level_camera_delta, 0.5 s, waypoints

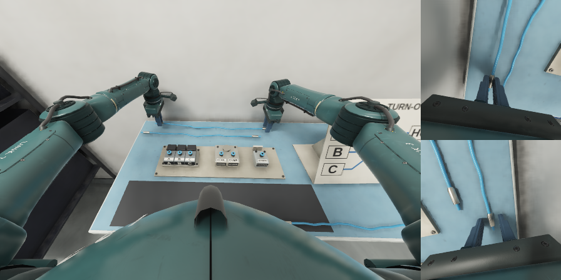R 282 480 519, 5 100 0, 1 0 100, 32. L -249 458 529, -5 100 0, -1 0 -100, 10. Base. Head 0 48. Camera 497, 0 74 67, 100 0 0

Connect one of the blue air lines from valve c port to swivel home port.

R500505500500500500500 L500500500500500500490 B500500500
